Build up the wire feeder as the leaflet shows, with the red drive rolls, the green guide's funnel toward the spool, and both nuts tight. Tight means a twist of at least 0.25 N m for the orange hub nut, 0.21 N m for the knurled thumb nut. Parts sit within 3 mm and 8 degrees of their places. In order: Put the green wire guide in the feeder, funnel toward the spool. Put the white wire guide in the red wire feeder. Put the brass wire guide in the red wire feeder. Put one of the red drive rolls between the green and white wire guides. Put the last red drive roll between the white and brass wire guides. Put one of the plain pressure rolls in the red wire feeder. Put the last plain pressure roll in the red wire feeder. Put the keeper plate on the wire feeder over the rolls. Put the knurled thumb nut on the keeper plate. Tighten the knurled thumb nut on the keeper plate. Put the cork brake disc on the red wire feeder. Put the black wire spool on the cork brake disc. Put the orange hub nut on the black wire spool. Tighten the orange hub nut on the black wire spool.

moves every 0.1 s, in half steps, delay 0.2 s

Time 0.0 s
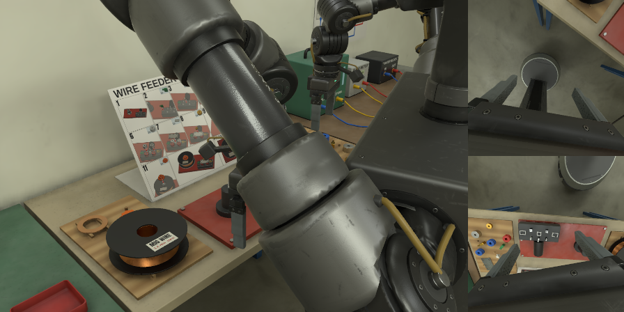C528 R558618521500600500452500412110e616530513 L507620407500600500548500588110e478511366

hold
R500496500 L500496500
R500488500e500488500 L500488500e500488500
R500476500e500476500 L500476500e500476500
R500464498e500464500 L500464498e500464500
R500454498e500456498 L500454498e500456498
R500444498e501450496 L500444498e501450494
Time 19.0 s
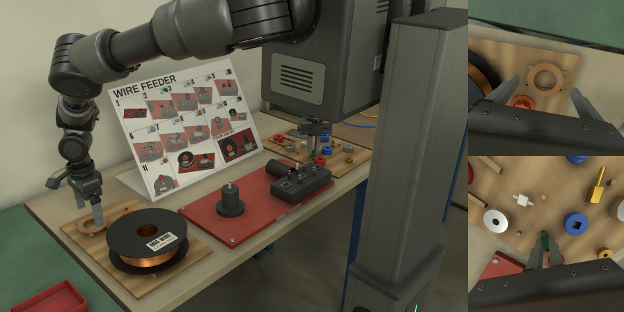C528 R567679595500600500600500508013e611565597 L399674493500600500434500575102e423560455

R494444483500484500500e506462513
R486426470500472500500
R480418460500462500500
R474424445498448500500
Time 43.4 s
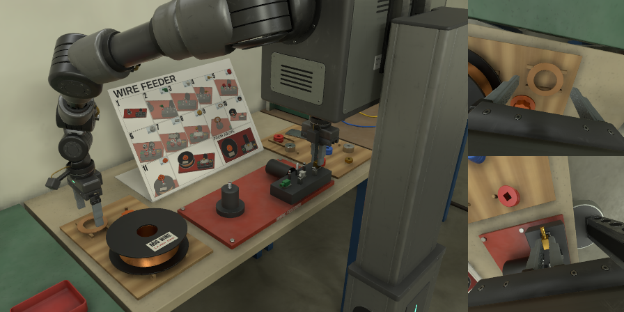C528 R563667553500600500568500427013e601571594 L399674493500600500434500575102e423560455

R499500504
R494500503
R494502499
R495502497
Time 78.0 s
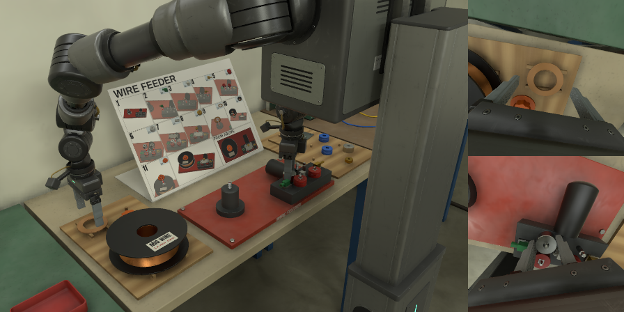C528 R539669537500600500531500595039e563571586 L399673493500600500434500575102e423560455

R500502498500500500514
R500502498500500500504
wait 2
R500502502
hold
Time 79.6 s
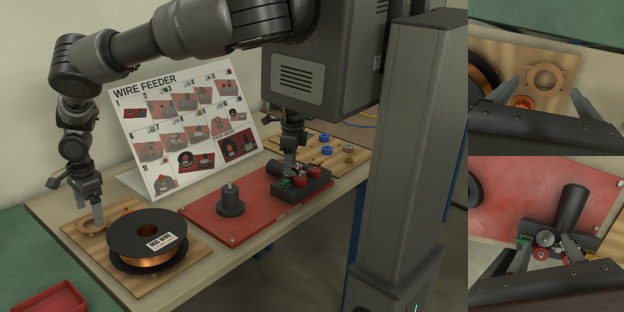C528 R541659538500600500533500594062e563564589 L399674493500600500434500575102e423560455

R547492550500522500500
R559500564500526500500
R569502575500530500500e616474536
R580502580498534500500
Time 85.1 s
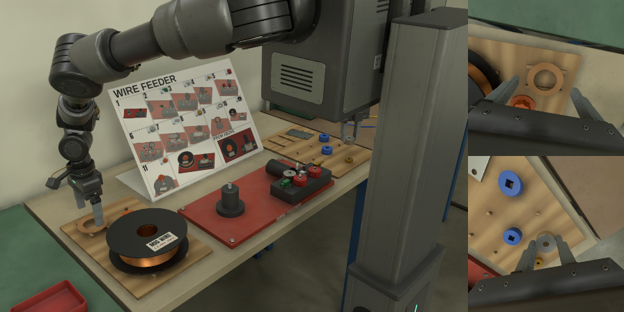C528 R599664601500600501596500528038e639548594 L399673493500600500434500575102e423560455

R431460427
R425480413
R416492407
R413498409
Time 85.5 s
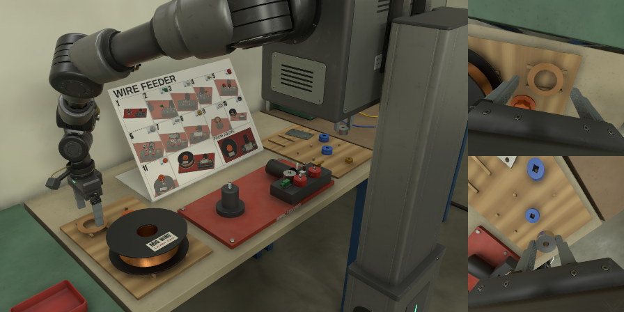C528 R588655589500600501596500528038e632546597 L399674493500600500434500575102e423560455

R409500408e379538519
R413498409e370534512
R422496414e373530503
R433496420e382528494
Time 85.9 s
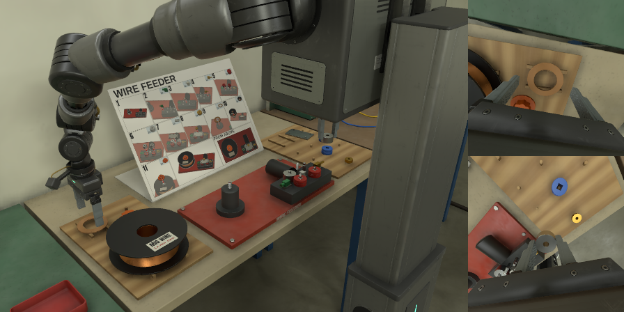C528 R568655568500600500596500528038e609554601 L399673493500600500434500575102e423560455

R446498431498502500500e399524488
R456502444
R466510460
R476520473
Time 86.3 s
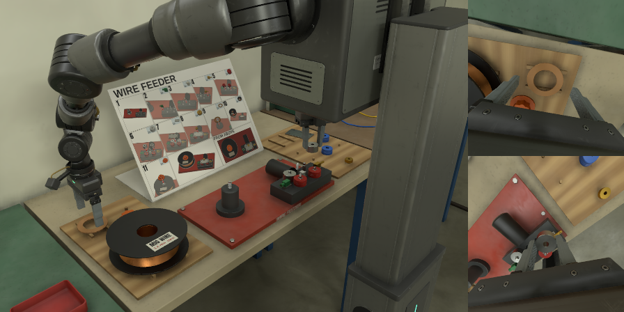C528 R557655554500600500596500527038e588559599 L399674493500600500434500575102e423560455

R486524486
R495522495
R500512498
hold
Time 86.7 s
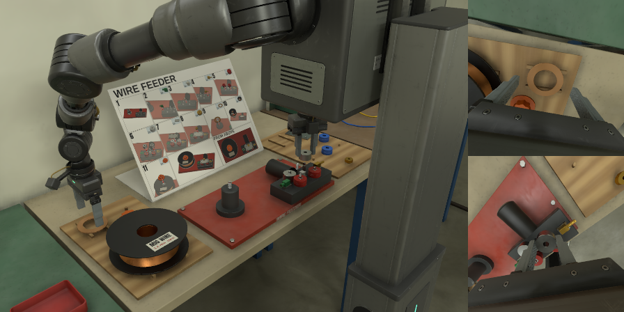C528 R552659549500600500596500527038e583563596 L399674493500600500434500575102e423560455

R500498500
hold
hold
hold
hold
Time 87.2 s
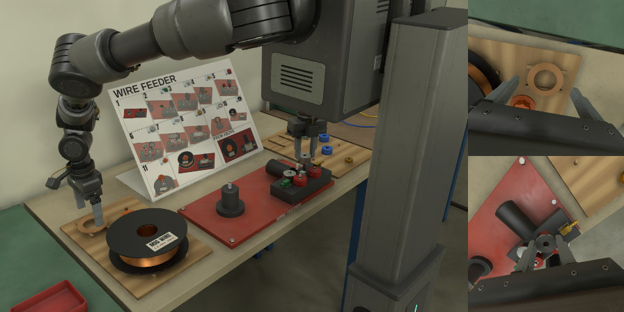C528 R552660549500600500596500527038e583564596 L399674493500600500434500575102e423560455

R502502500
R502508500
R500514500
R500518500502500500500
R500522498
R500524500
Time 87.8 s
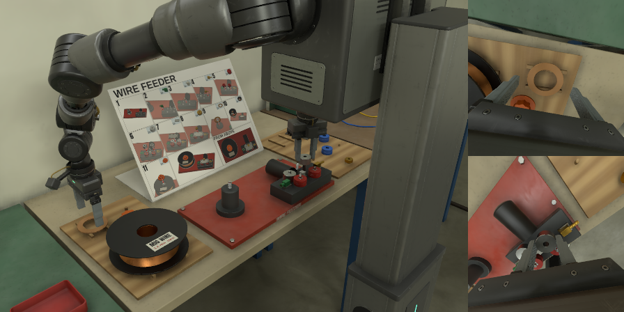C528 R552663549500600500596500527038e583566595 L399674493500600500434500575102e423560455

R500524500
R500522500
R498516498
R498510498
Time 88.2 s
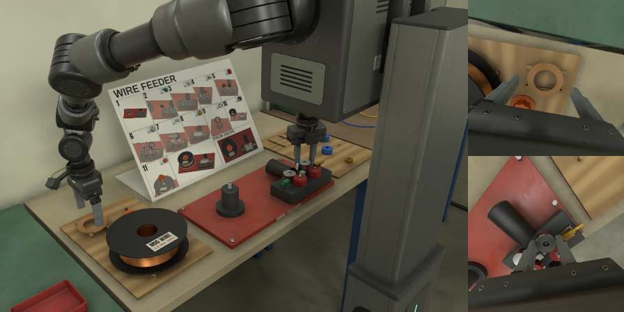C528 R552668549500600500596500527038e584569594 L399674493500600500434500575102e423560455

hold
hold
hold
R500504498498500500515
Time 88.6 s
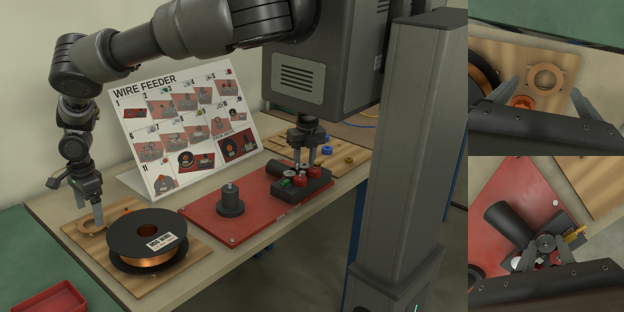C528 R552669549500600501596500527038e584570594 L399673493500600500434500575102e423560455

R500504498498500500504
hold
hold
hold
hold
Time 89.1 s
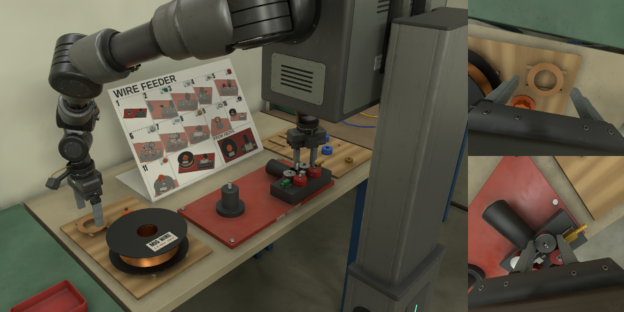C528 R552669549500600500596500527042e585570594 L399674493500600500434500575102e423560455

R500490502
R500478502500500500536
R499460504
R501450506500498500500
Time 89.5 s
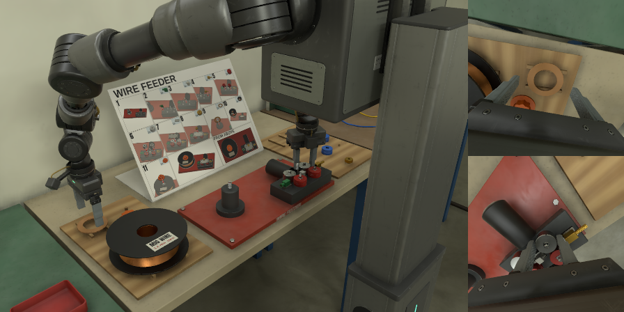C528 R552668549500600500596500528042e585569594 L399673493500600500434500575102e423560455

R505452520500496500500e500456516
R509464533500492500500e514458516
R511478551500488500500
R515492567500486500500
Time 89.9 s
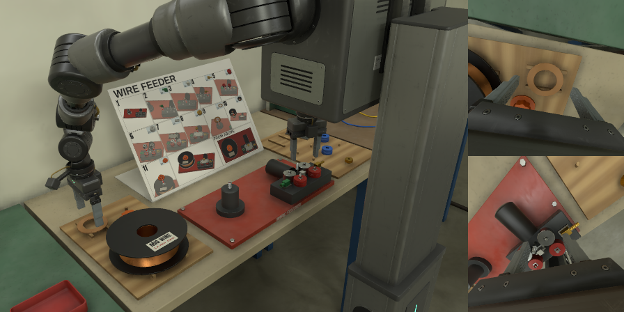C528 R553658553500600500595500530078e586561598 L399674493500600500434500575102e423560455

R516498587500482500500
R516500599500478500500
R515500609500476500500
R518498615500474500500
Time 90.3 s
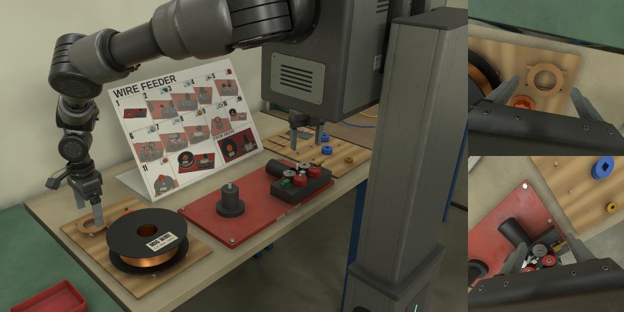C528 R555657567500600500592500540078e598555601 L399674493500600500434500575102e423560455

R521498620500474500500
R521498624502474500500e533468506
R523500622502474500500e517476504
R523498620500474500500e510482503
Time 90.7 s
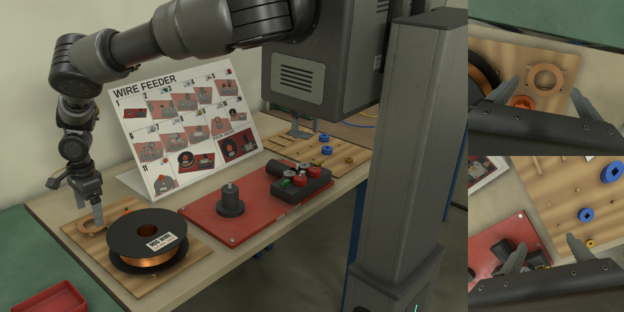C528 R559657594500600500581500558078e607549602 L399673493500600500434500575102e423560455

R520498616500474500500e500488502
R518498617502474500500e488490502
R516506605502476500500e474498502
R517518591502480500500
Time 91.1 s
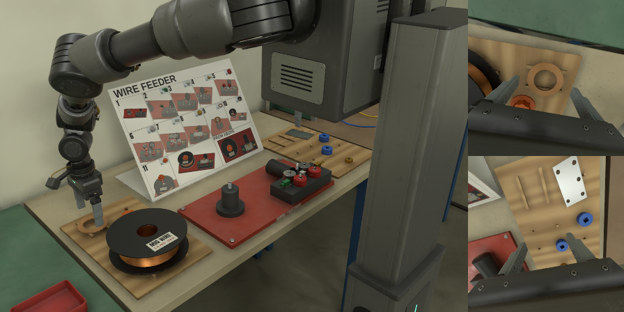C528 R563657616500600499571500570078e606546603 L399674493500600500434500575102e423560455

R516538574502482500500
R512556557500486500500
R507566539500490500500
R506566525502494500500
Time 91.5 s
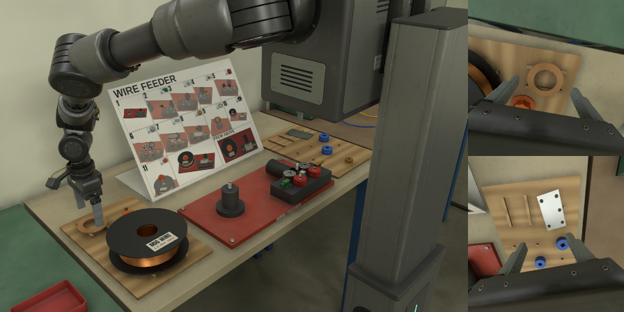C528 R566663635500600499559500580078e598551602 L399673493500600500434500575102e423560455

R504552512
R500534502
R500516500
hold
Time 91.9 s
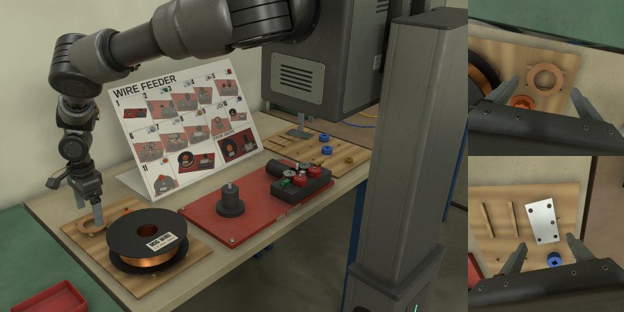C528 R567674638500600500557500582078e591562598 L399674493500600500434500575102e423560455

hold
hold
hold
hold
hold
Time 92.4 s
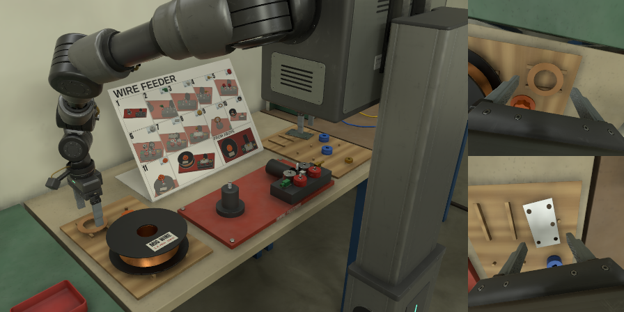C528 R567675638500600500557500582078e590562598 L399674493500600500434500575102e423560455

R500506500
R500514500
R500526500
R500534500
R500530500
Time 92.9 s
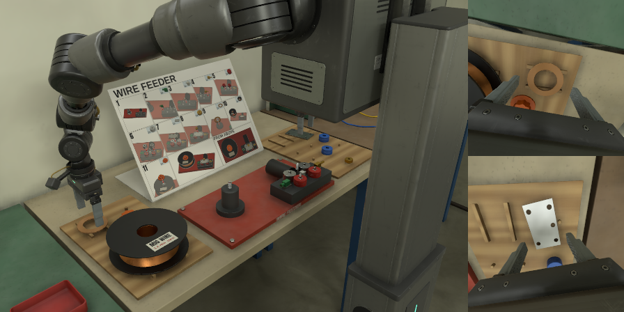C528 R567678638500600500557500582078e588565596 L399673493500600500434500575102e423560455

R500520500
R498510500
hold
hold
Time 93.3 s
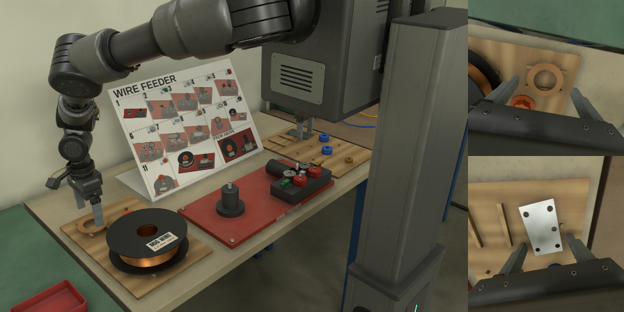C528 R567682638500600500557500582078e585571593 L399674493500600500434500575102e423560455

R500498500500500500460
R500498500500500500460
R500500500500500500460
hold
R500500500500500500460
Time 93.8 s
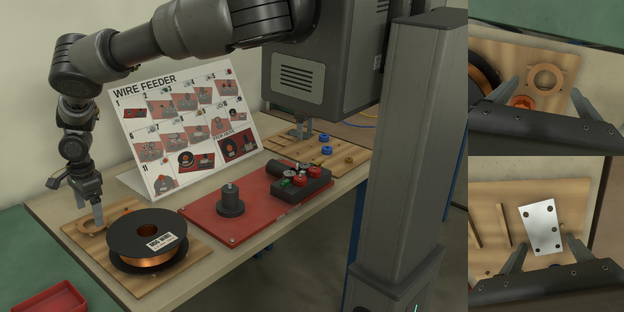C528 R567682638500600500557500582064e585571593 L399674493500600500434500575102e423560455

R500500500500500500490
R500500500500500500490
R500500500500500500490
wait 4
R502490500
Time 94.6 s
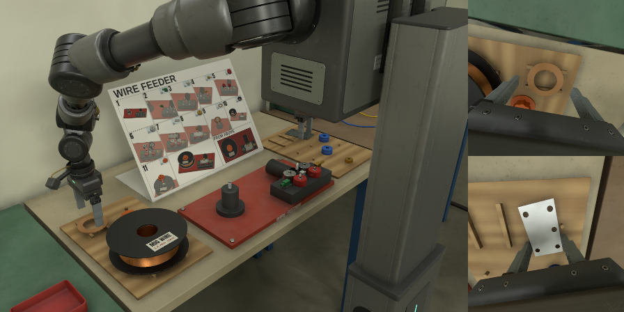C528 R567682639500600500557500582057e585571593 L399674493500600500434500575102e423560455

R502480498
R499460492500496500500
R497442480500490500500
R497422462500484500500
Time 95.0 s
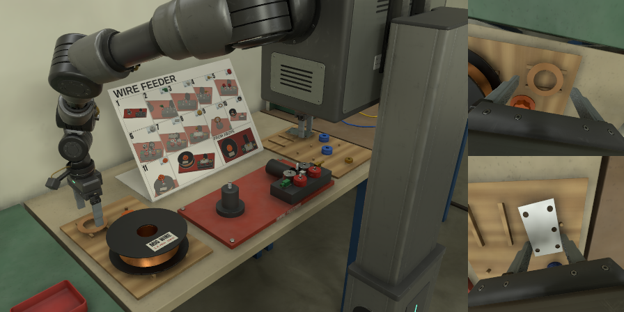C528 R567679638500600500556500583057e588566596 L399674493500600500434500575102e423560455

R492412445498478500500
R490422425498470500500
R489442407498464500500
R487464389498456500500e539472505
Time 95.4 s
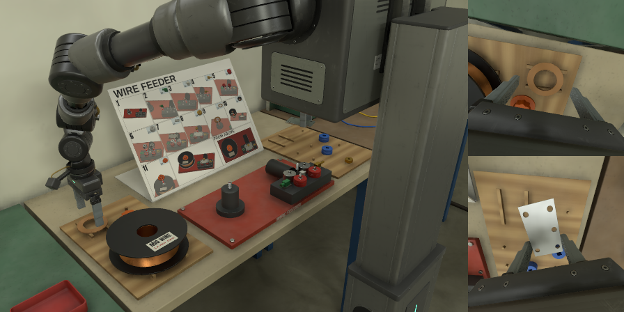C528 R565663628500600501543499590057e601549602 L399673493500600500434500575102e423560455

R482480381498450500500e522488501
R481490379498448500500
R481492375500446500500
R480498370500446500500
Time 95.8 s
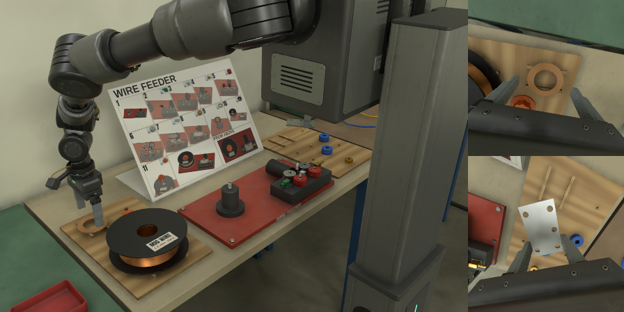C528 R562657601500600501506499600057e607545603 L399673493500600500434500575102e423560455

R477502364498446498500
R478502368498446498500
R479498376500448500500
R481498379500450500500
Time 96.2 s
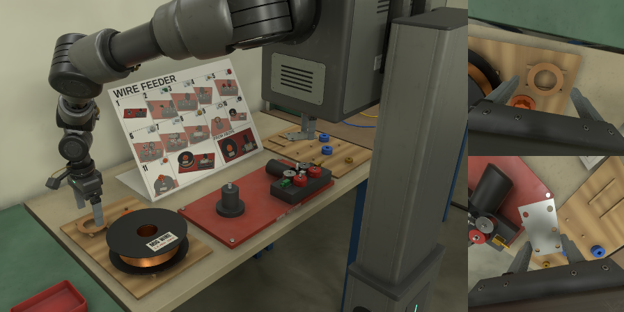C528 R558657574500600501468499595057e599548603 L399674493500600500434500575102e423560455

R484502385498452500500e415528483
R487500403498460500500e423528480
R489498419498466500500e444538477
R492500439500474500500e459538479
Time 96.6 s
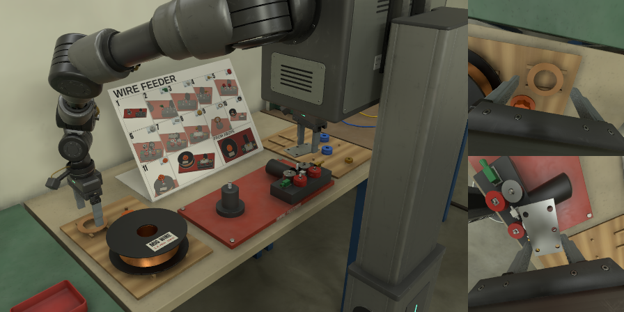C528 R555657552500600500440500580057e583554599 L399674493500600500434500575102e423560455

R494504456500482500500
R496510474500490500500
R500516486
R499512494500498500500
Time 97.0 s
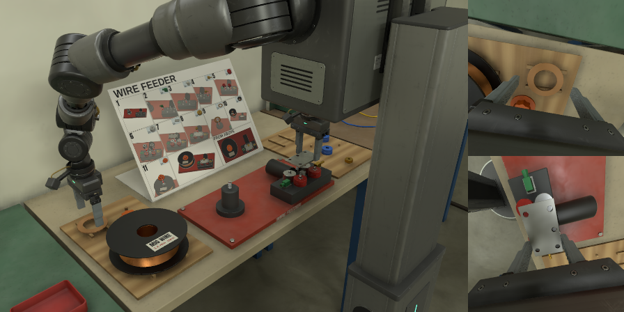C528 R554658545500600500431500573057e575560596 L399674493500600500434500575102e423560455

R500506498
hold
hold
hold
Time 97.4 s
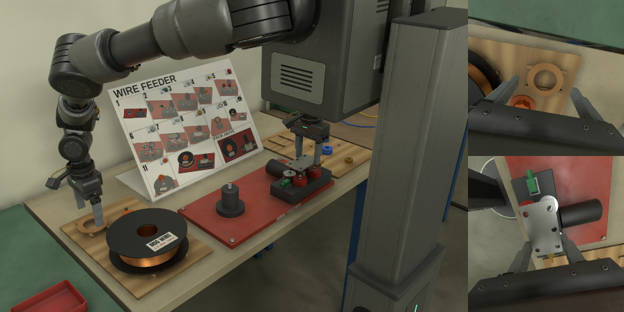C528 R554660544500600500431500572057e575562595 L399674493500600500434500575102e423560455

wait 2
R498500498
R495500495
R497504494
R499508496
R500510500
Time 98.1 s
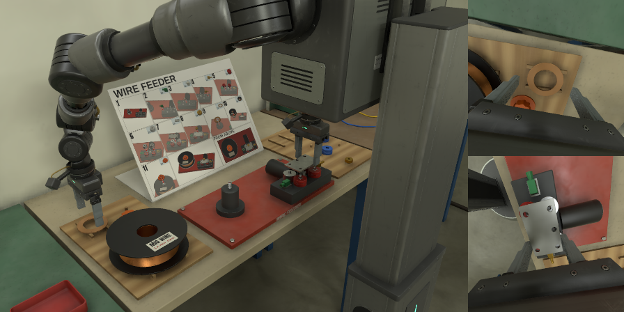C528 R553660543500600500431500572057e574562594 L399674493500600500434500575102e423560455

R500506500
R498504500
R496504501
R497506496
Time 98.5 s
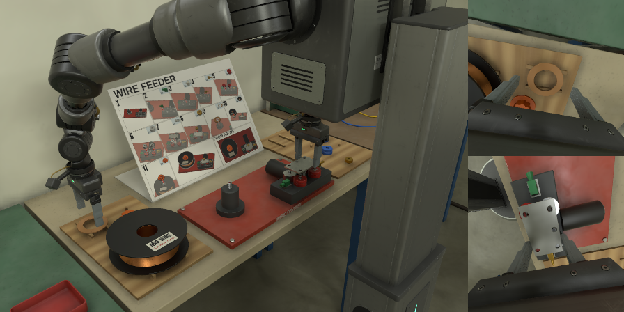C528 R553661543499600500431499572057e575563594 L399673493500600500434500575102e423560455

R501506494
R505504495
R510504501
R507504505
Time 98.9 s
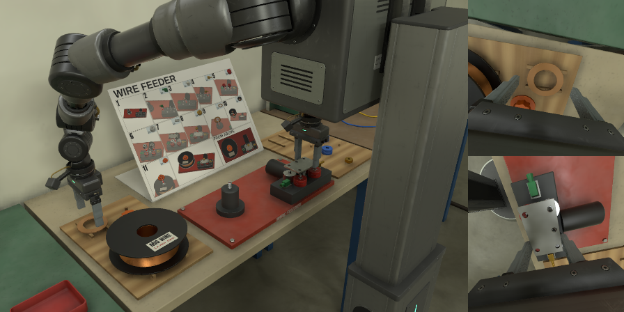C528 R553661542499600500431499572057e574564594 L399674493500600500434500575102e423560455

R501504508
R497504505
R494504501
R496504499
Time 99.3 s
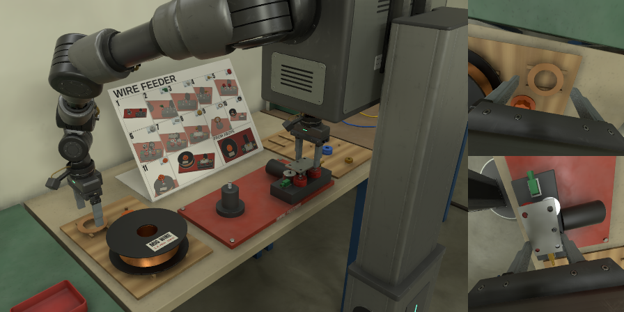C528 R553661543499600500430500572057e575563594 L399673493500600500434500575102e423560455

R500508498
R504518499
R504528499
R504530499
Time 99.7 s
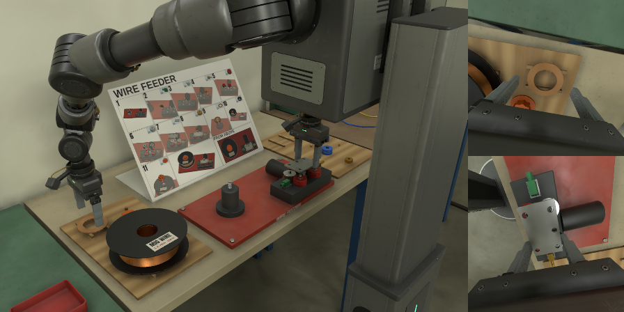C528 R553662543499600501431499572058e575564594 L399673493500600500434500575102e423560455

R504528499
hold
hold
hold
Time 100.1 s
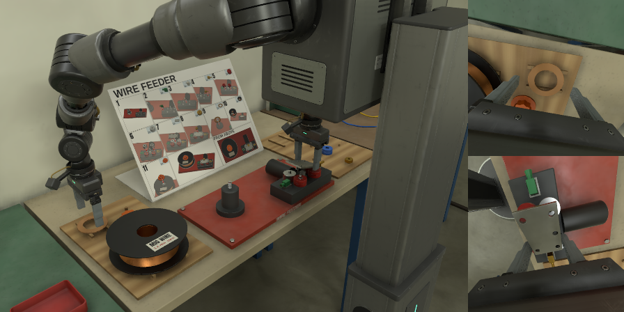C528 R553664543500600501431499572057e575565593 L399674493500600500434500575102e423560456

hold
R502514498
R502506498
R500492498
R500478498
R500470498
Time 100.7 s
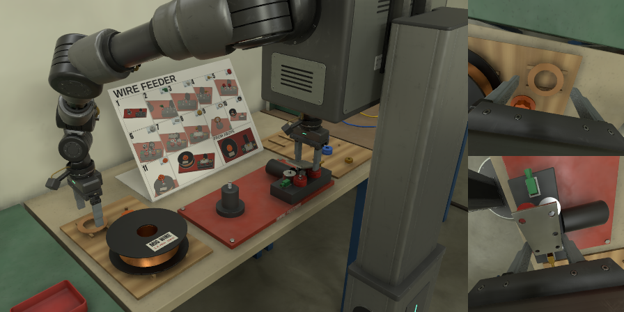C528 R553664543500600500431500572057e575565594 L399674493500600500434500575102e423560455

R501478496
R500488498
hold
hold
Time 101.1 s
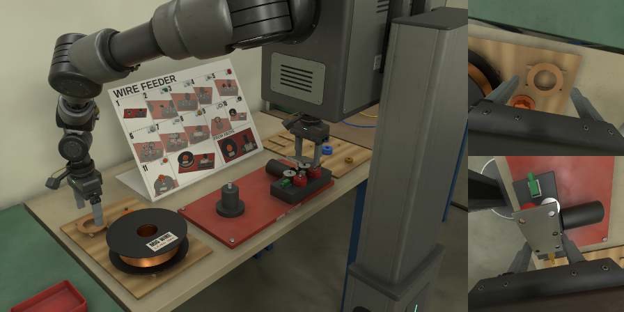C528 R553659542500600500431500572057e574562594 L399673493500600500434500575102e423560455

hold
hold
hold
hold
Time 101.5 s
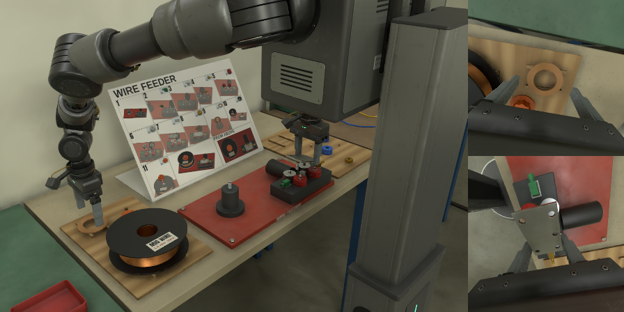C528 R553659543500600500431500572057e574562594 L399673493500600500434500575102e423560455

hold
R502490500
R500482502
R499474510
R497476523502498498500
